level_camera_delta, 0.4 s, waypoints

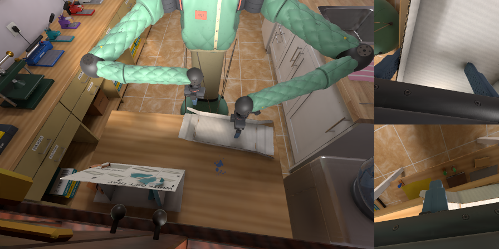R 4 817 661, 0 100 0, 97 0 -24, 0. L 233 852 502, 0 100 5, -11 5 -99, 109. Base. Camera 868, -4 85 53, 100 5 0

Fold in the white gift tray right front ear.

R482525476500500500501 L500511502506501499501 B500500500
